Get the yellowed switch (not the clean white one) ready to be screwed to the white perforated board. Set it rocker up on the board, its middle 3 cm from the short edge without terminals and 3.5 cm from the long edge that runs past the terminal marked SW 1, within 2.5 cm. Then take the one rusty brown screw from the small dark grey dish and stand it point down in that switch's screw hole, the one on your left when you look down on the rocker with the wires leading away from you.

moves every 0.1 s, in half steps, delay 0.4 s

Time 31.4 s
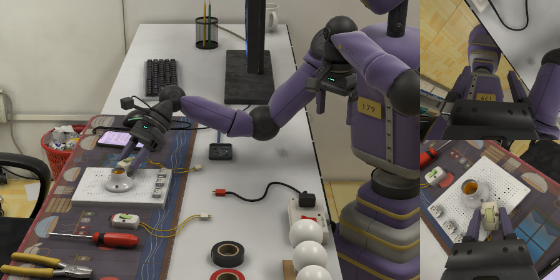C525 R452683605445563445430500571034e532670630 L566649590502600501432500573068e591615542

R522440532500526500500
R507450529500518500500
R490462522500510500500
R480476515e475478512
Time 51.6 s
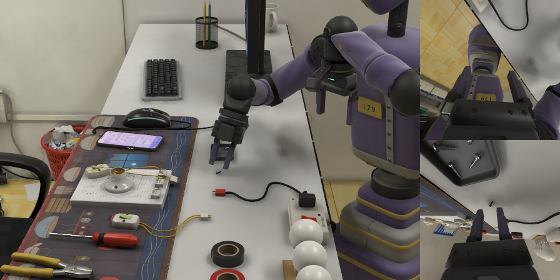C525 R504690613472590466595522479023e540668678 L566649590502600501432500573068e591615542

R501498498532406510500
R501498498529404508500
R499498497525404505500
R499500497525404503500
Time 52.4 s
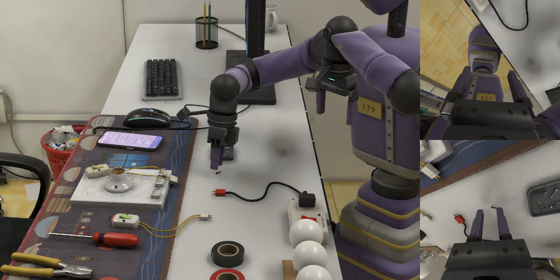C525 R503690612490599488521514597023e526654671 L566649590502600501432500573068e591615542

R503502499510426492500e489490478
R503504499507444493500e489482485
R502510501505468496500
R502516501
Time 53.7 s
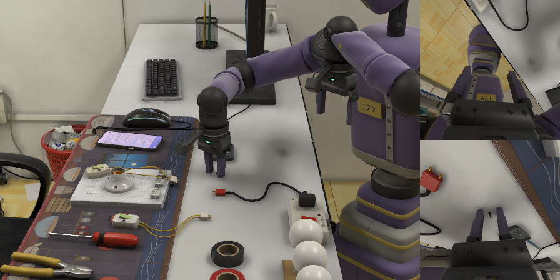C525 R503694612503600504423500563023e521652662 L566649590502600501432500573068e591615542

R503498499
hold
hold
R503500499500502500476
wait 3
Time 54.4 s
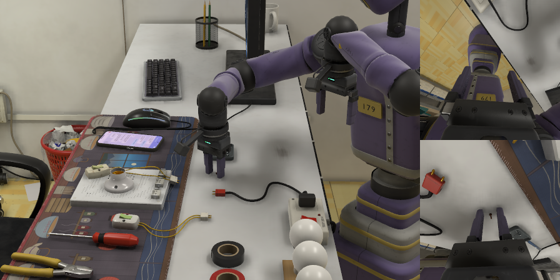C525 R502694611503600504423500563023e521652662 L566649590502600501432500573068e591615542

hold
hold
R502494501
R502482501
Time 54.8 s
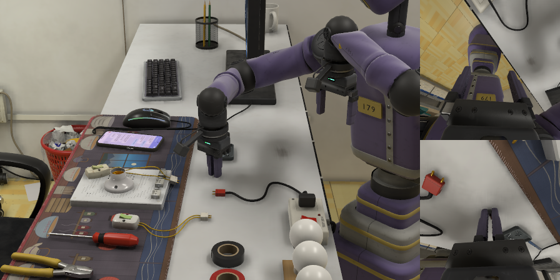C525 R502695611503600504423500564005e521652661 L566649590502600501432500573068e591615542

R500464500499500502500e491480496
R494444501495500507500e489468505
R486430500490502515500e492468509
R464428500483508525500
R441434498475510536500
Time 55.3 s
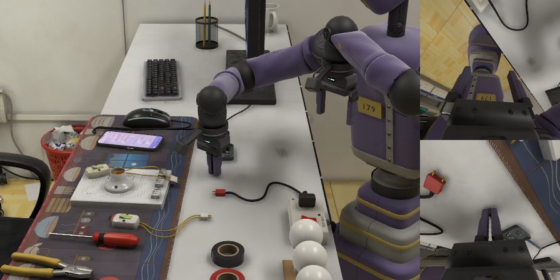C525 R502693611503600504423500564004e521651661 L566649590502600501432500573068e591615542

R421456499467512545500
R408474500462512549500
R407482502459512552500
R410484501457512553500
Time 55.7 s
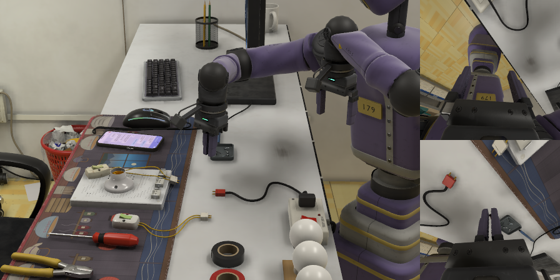C525 R496677611488599494426495567004e519643666 L566649590502600501432500573068e591615542

R411484502455512552500
R410486504455510552500
R406488503453508550500
R404490502456506547500
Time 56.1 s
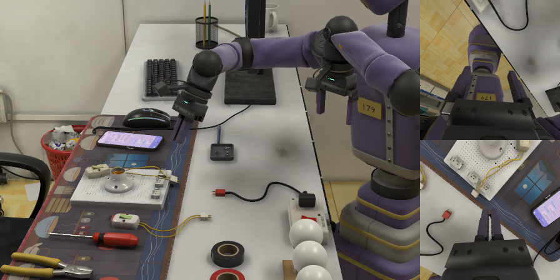C525 R475672611452583470436490576004e523640676 L566649590502600501432500573068e591615542

R408500500465504537500
R417514497478502526500
R436526490488502514500
R457536485
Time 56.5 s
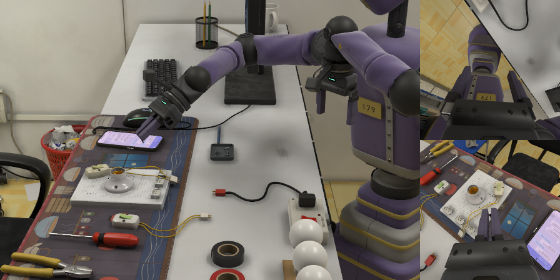C525 R456669611427550454444495583004e525641678 L566649590502600501432500573068e591615542

R474532485499500502500
R486524488
R496512495
hold
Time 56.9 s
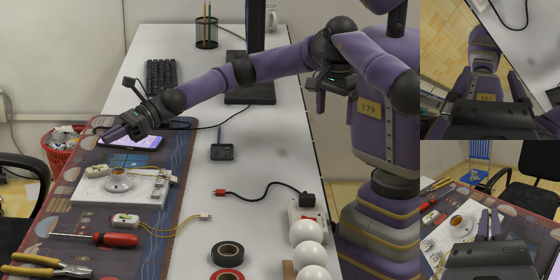C525 R437672610419526447446500584004e522651667 L566649590502600501432500573068e591615542

hold
hold
hold
R508500498
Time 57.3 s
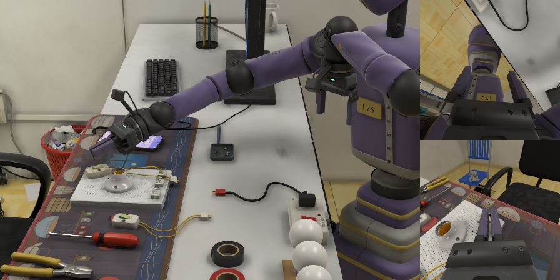C525 R432678608419525447446500584004e520651658 L566649590502600501432500573068e591615542

R511500498
hold
hold
hold
hold
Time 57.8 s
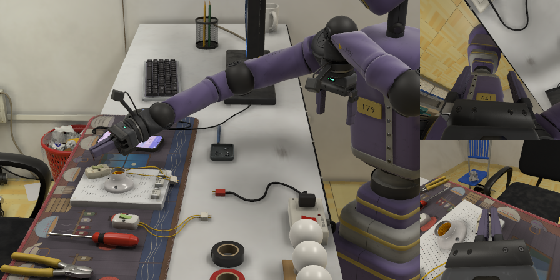C525 R432678607419525447446500584004e520652658 L566649590502600501432500573068e591615542

R509502497499500502500
R511504495498502503500
R511504495
R509506497499500502500
R508508498
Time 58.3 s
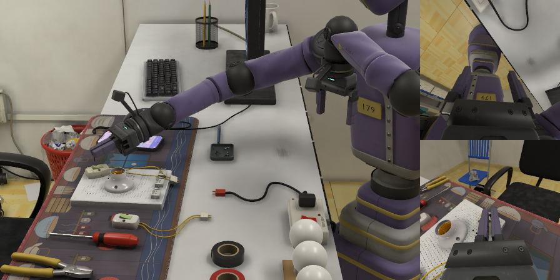C525 R433678607419525447446500584004e520652658 L566649590502600501432500573068e591615542

R506508502
R507506500
R507504500
R507502500
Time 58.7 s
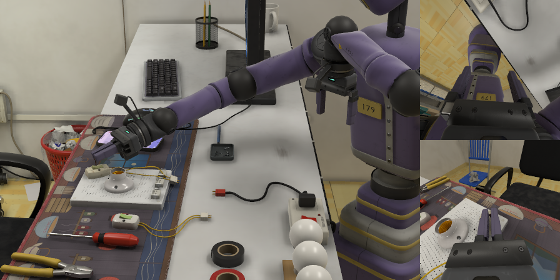C525 R433680606418523447446500584004e521655657 L566649590502600501432500573068e591615542

hold
hold
hold
hold
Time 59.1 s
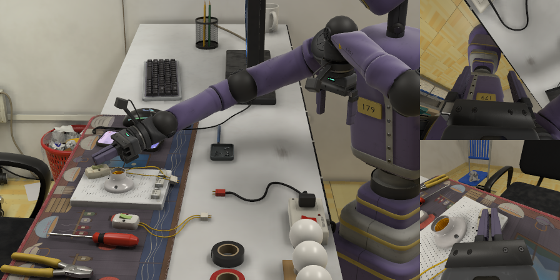C525 R433682606418523447446500584004e521656656 L566649590502600501432500573068e591615542

hold
R506496502
hold
hold
R507496500500500500515
R507496500500500500506
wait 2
R507496500
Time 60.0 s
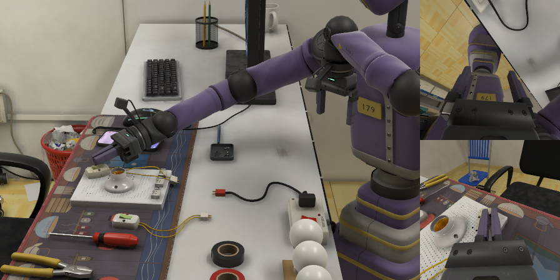C525 R433682607418523447446500584004e521656656 L566649590502600501432500573068e591615542

R509484501
R511468502
R522452510
R535436519
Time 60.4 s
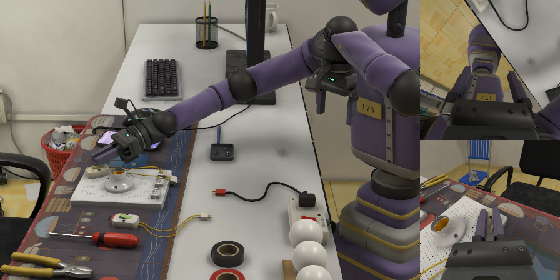C525 R433682607418523447446500584010e521656657 L566649590502600501432500573068e591615542

R542428524
R543430522
R536446518
R525464513
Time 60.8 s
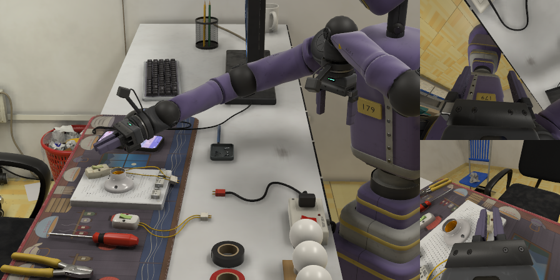C525 R437672609418523448446500584010e523653666 L566649590502600501432500573068e591615542

R514480507
R508492503
hold
hold
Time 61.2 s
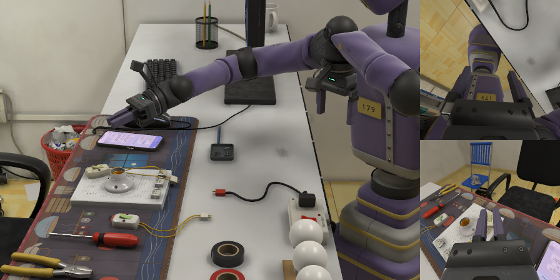C525 R443661613418523448446500584010e525648674 L566649590502600501432500573068e591615542

hold
hold
R503500502
hold
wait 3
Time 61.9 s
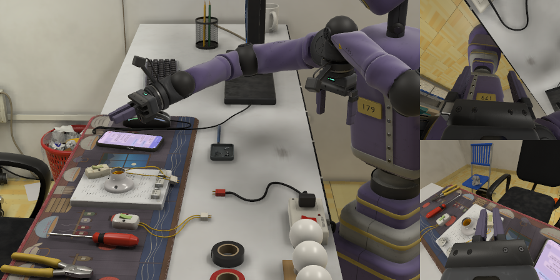C525 R444659613418523447446500584010e525646676 L566649590502600501432500573068e591615542

hold
hold
hold
hold
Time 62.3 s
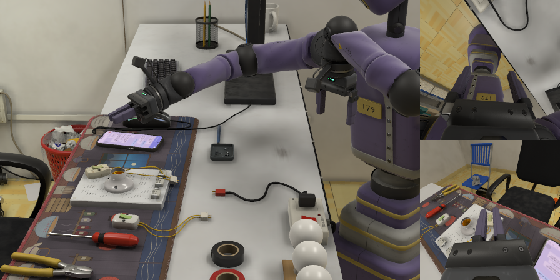C525 R444660613418523447446500584010e525646676 L566649590502600501432500573068e591615542

hold
hold
hold
hold
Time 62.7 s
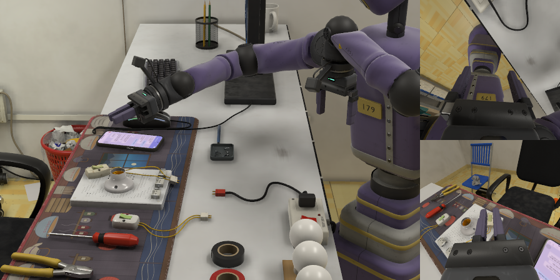C525 R444660613418523447446500584010e525646676 L566649590502600501432500573068e591615542

done
